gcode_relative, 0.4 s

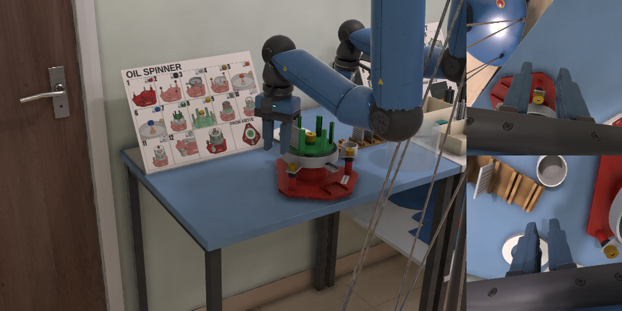R 413 -234 142, 9 4 -100, -34 94 1, 15. L 337 172 183, 0 0 -100, 99 17 0, 32. Base. Camera -423 1219 749, 59 -69 -42, -76 -65 -1

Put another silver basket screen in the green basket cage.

T1 G91 G1 X-14.2 Y-74.9 Z-38.8 A0.4 B-1.8 C-31.2 S14.8
